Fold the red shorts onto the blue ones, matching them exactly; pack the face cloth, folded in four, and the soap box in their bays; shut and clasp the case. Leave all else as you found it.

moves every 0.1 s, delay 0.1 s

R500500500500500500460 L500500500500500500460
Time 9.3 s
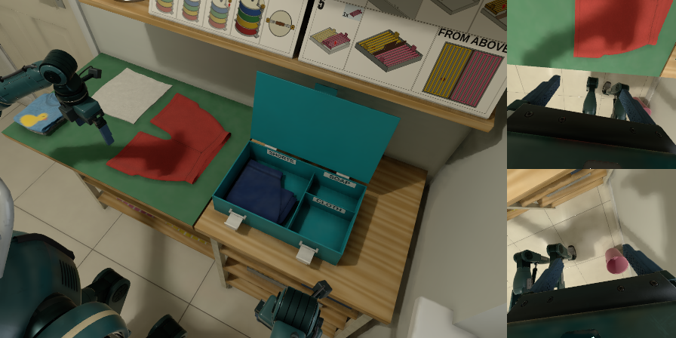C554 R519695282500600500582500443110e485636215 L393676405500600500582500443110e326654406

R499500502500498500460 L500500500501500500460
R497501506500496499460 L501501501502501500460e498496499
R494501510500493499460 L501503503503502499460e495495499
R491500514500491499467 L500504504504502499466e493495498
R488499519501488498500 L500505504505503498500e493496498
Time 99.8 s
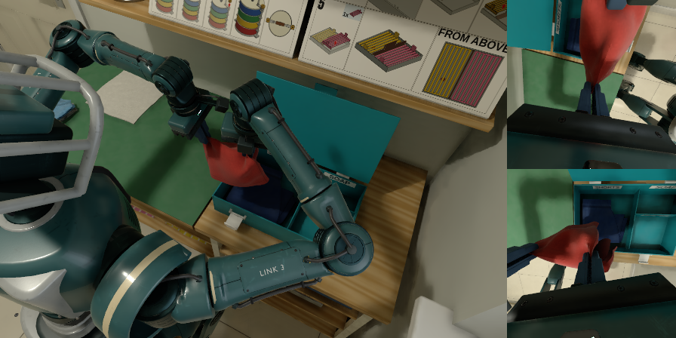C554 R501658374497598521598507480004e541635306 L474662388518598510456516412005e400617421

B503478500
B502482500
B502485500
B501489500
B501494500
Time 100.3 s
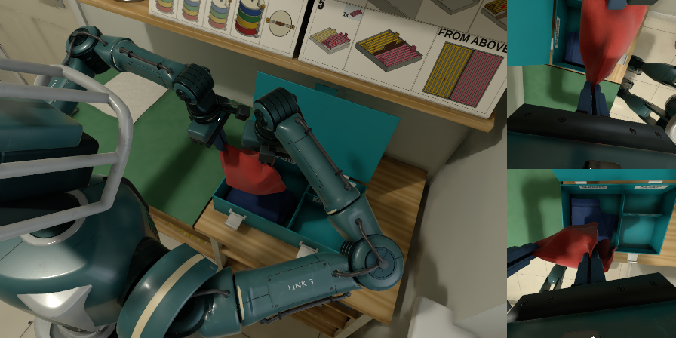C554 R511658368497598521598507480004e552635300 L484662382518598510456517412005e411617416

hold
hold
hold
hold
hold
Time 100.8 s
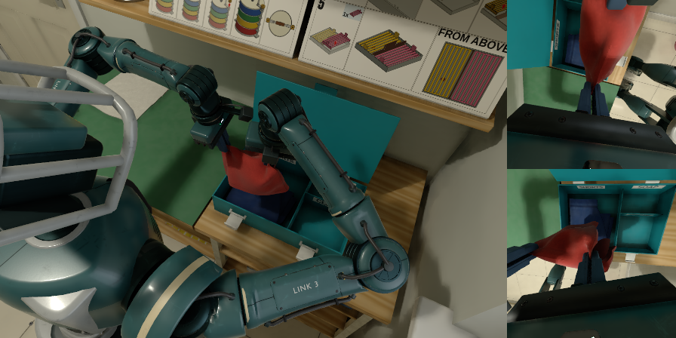C554 R512658368497598521598507480004e553635300 L485662382518598510456517412005e411617415

hold
hold
hold
R501502501502500499500 L501502502502500499500
R503503503504500498500 L503504504504500498500
R504505505506500497500 L505505506506500497500
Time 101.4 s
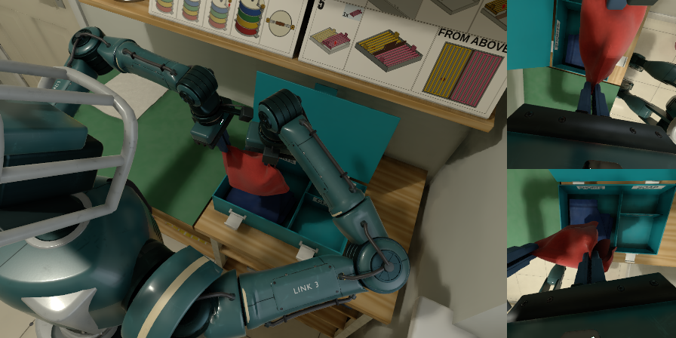C554 R512659368498597522598507480004e553635299 L485663382519598511456518412005e412618415

R505507507508500496500 L506506508508500496500
R506509508510500495500 L506508510510500495500
R507510509511499494500 L507509511511500494500
R508510510512499494500 L508510511512500494500
R507511510512500494500 L508510511512500494500
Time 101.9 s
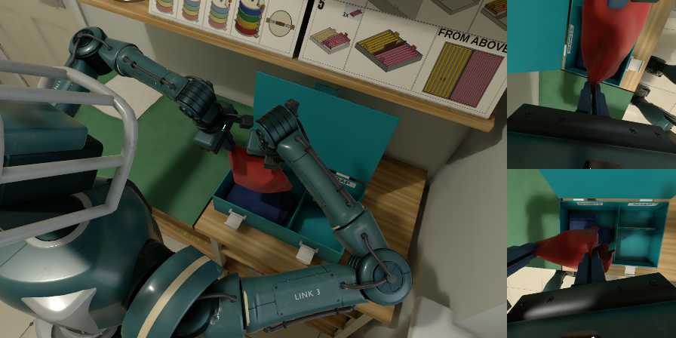C554 R515663373506592538598502482004e554639294 L489667387527593527459536416005e413617415

R507512509512500494500 L507511511512500494500
R507514509512500494500 L506512510512500493500
R507516508512500494500 L506515509512500493500
R505517507512500494500 L505517510512500494500
R504517507512500494500 L505517510512500494500
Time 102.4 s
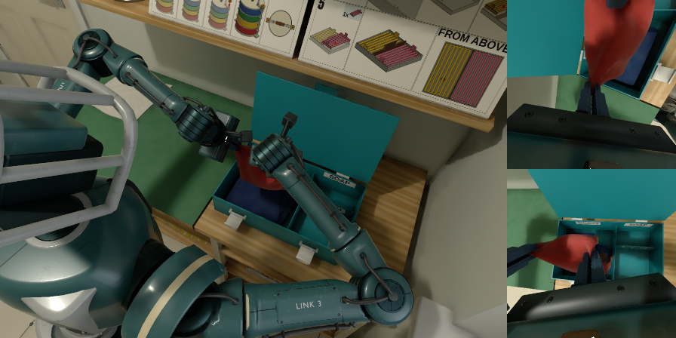C554 R519671377515580557598495481004e555646287 L492674393536581546464558427005e415619414

R503516507512500494500 L505516509512500494500
R503515506511500494500 L504514507511500495500e510503496
R503513505509500495500 L504512506509500496500e509502496
R502510504507500497500 L503508504507500496500
R501507502505500498500 L502506503505500497500
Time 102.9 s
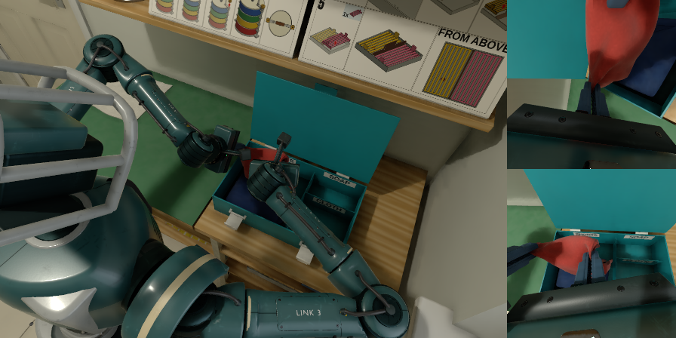C554 R520678380522567571597490479004e554651283 L494681397543568559469573439005e419621413

R500503501
R500501500
R500500501500500499500 L500500500
hold
R500500500
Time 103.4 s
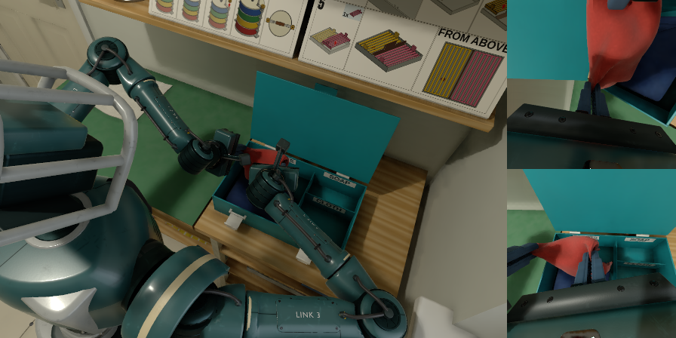C554 R521680381523564574597489479004e554653282 L495683397544564562471576442005e420622413

hold
hold
R500499499
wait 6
R501499501 L500499502501500500500
R502498503501500499500 L501498504
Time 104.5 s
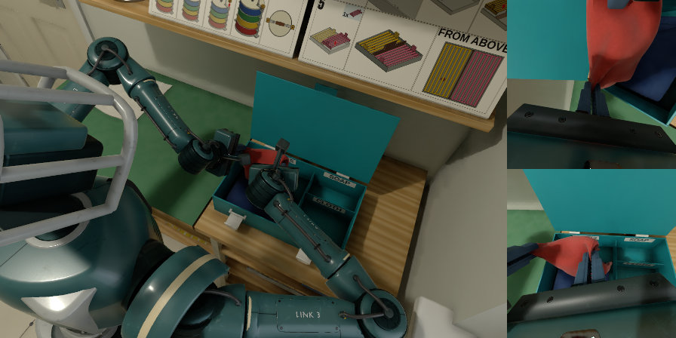C554 R521680381523564574597489479004e554653282 L495683398544564562471576442005e420622413

R502496506 L502497506502499499500
R503496508502499499500 L503496507502499499500
R504495510502499499500 L504495509503500499500
R505495511503500499500 L505495511503500498500
R504496512503500498500 L505496513503500498500
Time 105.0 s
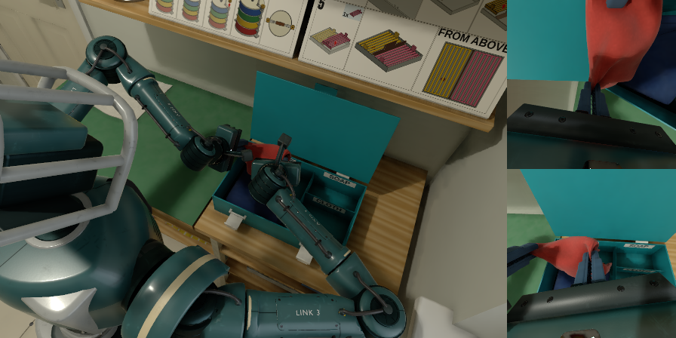C554 R523678386524561576597488479004e554653284 L497681402545561565473579445005e419621413

R505499512502500498500 L505498513503500499500
R505501512502500499500e500499506 L505499512503500499500
R506502510502500499500 L505501511
R503504506502500499500 L503505507501500499500
R500509501 L500509502501500499500
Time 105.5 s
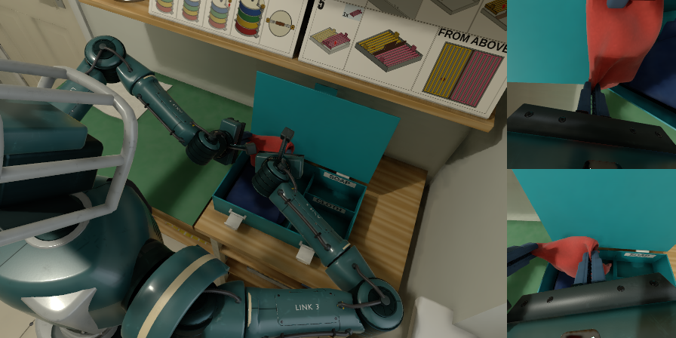C554 R525678391525557578597487478004e554654286 L499681408546558567474581448005e418622414

R499511497 L499511498
R499511496 L498512496
R498511495 L497512494
R497511494 L496511494e505503498
R497509494 L496509494
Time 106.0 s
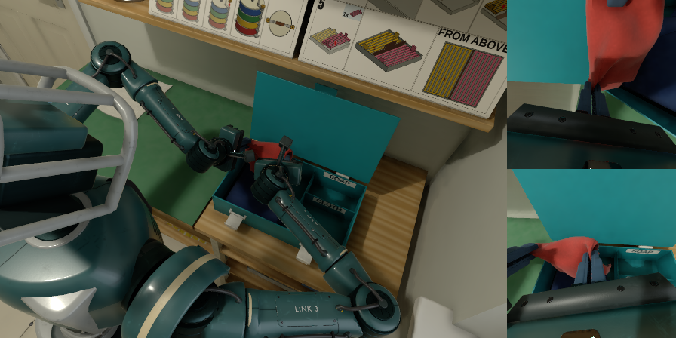C554 R524684389525557578597487478004e553657284 L498687406546557568474582448005e420626414

R497508494 L497508495
R498506496 L498507496
R498504497 L499504497
L499502498
hold
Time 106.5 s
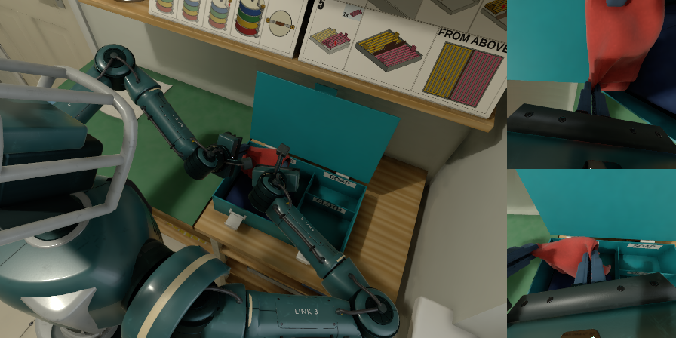C554 R523687387525557578597487478004e553658283 L497690404546557567474582448005e421627413

R500500500
hold
hold
hold
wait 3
R501501501501500499500 L501501501
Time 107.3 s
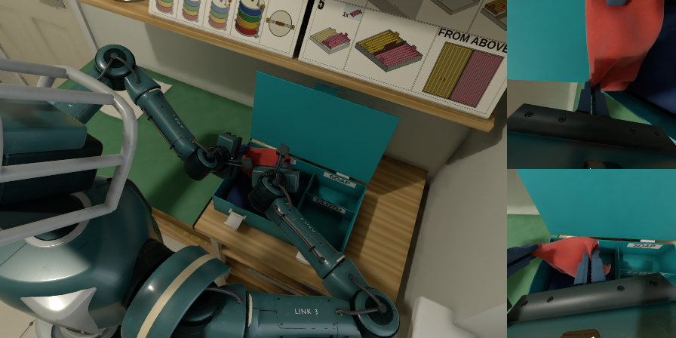C554 R523687387525557578597487478004e553658283 L497690404546557567474582448005e421627413

R501503502 L501502502501500499500
R501506503502500499500 L502504503502500499500
R500507504503499499500 L502505504503500499500
R500509503503499498500 L502507504503500498500
R500510501503500498500 L501509502503500498500
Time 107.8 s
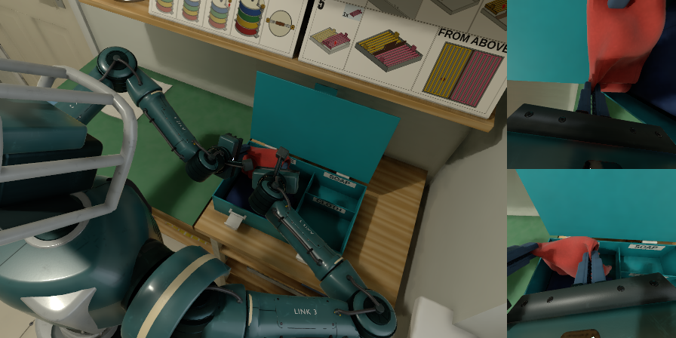C554 R523690389526553581597486478004e552661283 L498692405547554569476584451005e422629413

R499512499 L500512499
R497512497500500500500 L499513496500500500500
R495511494498500501500 L496511493498500501500
R494509491496500502500 L495509491497500502500
R494508489496500502500 L495508489496500502500
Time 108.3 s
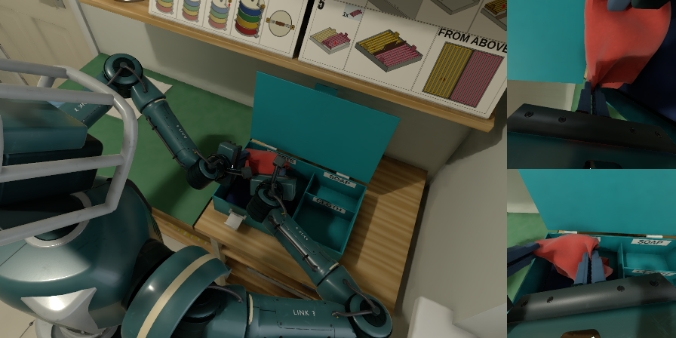C554 R522696386526555580597487478004e551663281 L497698403547555569475583450005e424633413

R495508488496500502500 L495508488496500502500
R496508489495500502500 L494508489496500502500e502500499
R495507490495499502500 L494508489496500502500e502501499
R495506490495500502500 L494508490495500503500
R495508489494500503500 L494509489494500503500
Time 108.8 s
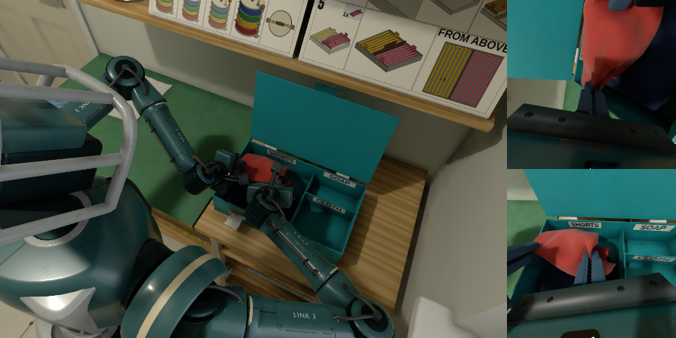C554 R519700381523561576597488479004e551663279 L494702397545562565473578444005e425634412

R496508489494500503500 L495508489494500503500
R495508489494500503500 L494508489494500503500
R495507491494500503500 L495507490494500503500
R496506493495500502500 L496506492495500502500
R497504495496500501500 L497505494496500502500
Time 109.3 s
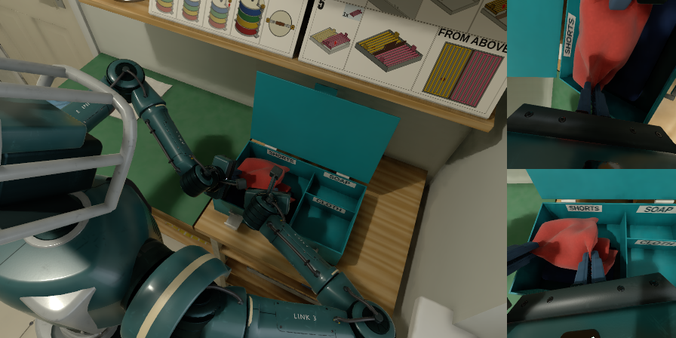C554 R517704375520571568598491480004e552662278 L491706392541571557468570436005e424637413

R498503496498500501500 L497503495
R499502498499500501500
R500501499 L500500499499500500500
hold
hold
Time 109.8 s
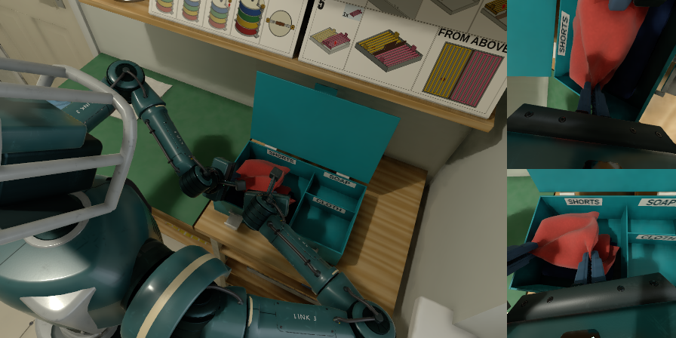C554 R516705374519572566598492480004e552662278 L490707390541573555468568434005e424638413

hold
R499500498499500500500 L499501499499500501500
R499501497498500501500 L499502497498500501500
R498502496497499501500e502495502 L498503496497500502500
R498503495496499502500 L497504495496500502500
R497503494494500503500 L496505494495500503500
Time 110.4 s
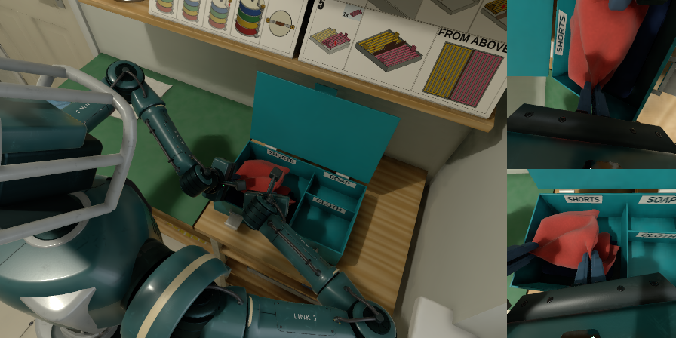C554 R516705373518574565598493481004e552661278 L490708389539575553467565432005e423638413

R496503493493500503500 L495506492494500503500e498499501
R496504492493500503500 L495506491493500503500
R496504492493500503500 L495506491493500503500
R496505492493500503500 L495506491493500504500
R496505492493500503500 L495505492493500504500
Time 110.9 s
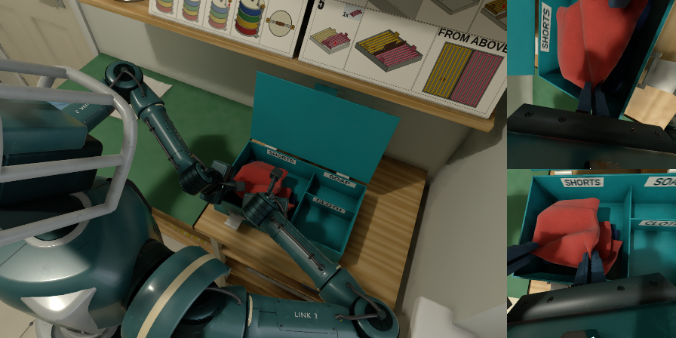C554 R514707369514583554598496481004e553659280 L487711385535583544463555425005e422639414

R496504493494500503500 L496504492494500503500
R497503494495500503500 L497504493495500502500
R497502496496500502500 L498503495496500502500
R498501497497500501500 L498502497496500502500
L499501498
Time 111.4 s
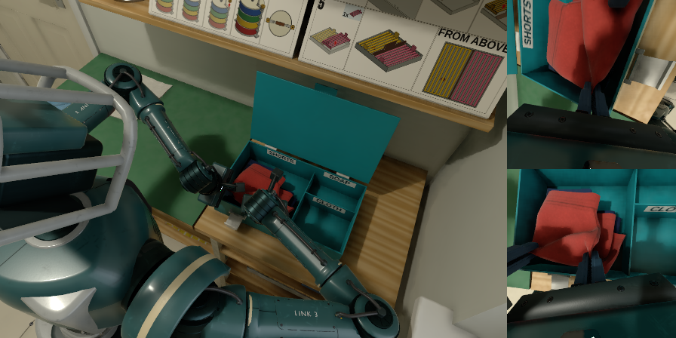C554 R512709366510588547598499481004e553659281 L486713381531588536461546420004e421641415

hold
hold
hold
R501499502502499500500 L501499502502500499500
R502498504503499499500 L502497504503500498500
R504496506504499497500 L503494506504499497500
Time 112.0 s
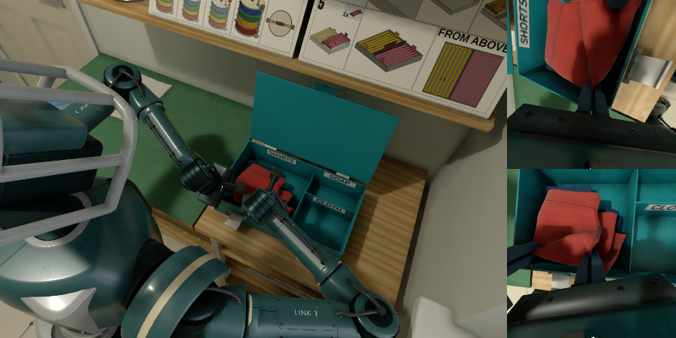C554 R512709366509588547598499482004e553659281 L486713381531588535461545420004e421641415

R504494508506499496500 L504492507506498496500
R504492510508499495500 L505491508508498495500
R505491511509498494500 L505489509509499495500
R505490513509498494500 L505488511509499495500
R505490513509498494500 L506488512509498494500
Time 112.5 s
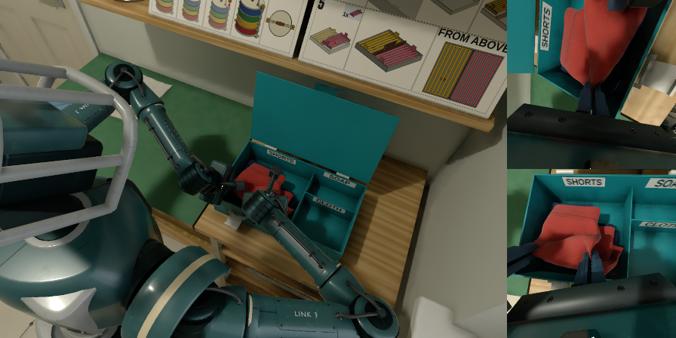C554 R514705371515580558598493484004e553659280 L488708386537580547467559426005e423638414

R505491512509499495500 L506489512509498494500
R506491512508499496500 L506489512508499495500
R507491512507500496500 L507488512507500496500
R507491512506500496500 L507488512507500497500e502490498
R506491512506500497500e501499503 L506489512507500497500
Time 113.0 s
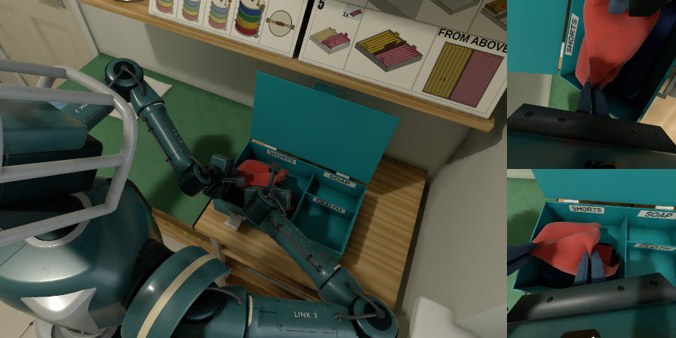C554 R517700378521569569598487483004e552661280 L491702392542569559474571435005e424635413

R506490512507500497500 L506490512506500497500
R506490512507500497500 L506489513506500497500
R506492512506500497500 L506489513507500497500
R506492512506499497500 L506490512506500497500
R506493513505499497500 L506492512505500497500
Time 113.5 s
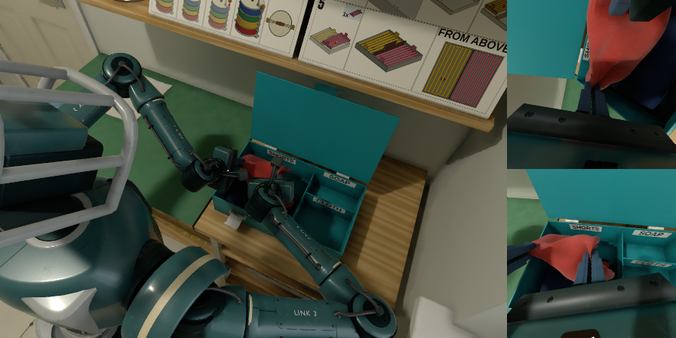C554 R520696384524561576597485482004e552661282 L494697398545560565477579443004e424632413

R507494514504500497500 L506493513505499497500
R507495514504500498500 L506494514504500498500
R507496514504500498500 L507495514503500498500
R507496513503500498500 L507495515503500498500
R505496511502500498500 L506496512503500499500
